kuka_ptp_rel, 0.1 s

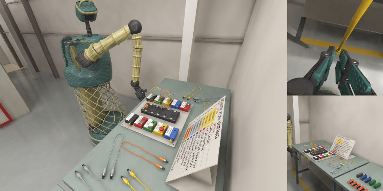R joints 121 -10 0 129 14 33 23, 596 -217 730, 42 -16 -89, -44 -90 -4, 14. Torso joints 636. Base. Camera 794 -1313 1510, -16 84 -52, 99 16 -5

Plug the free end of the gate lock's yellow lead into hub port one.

PTP_REL {A1 2.74, A2 -0.13, A3 0.31, A4 1.55, A5 0.11, A6 -1.08, A7 -0.14}
GRIP(0.1)
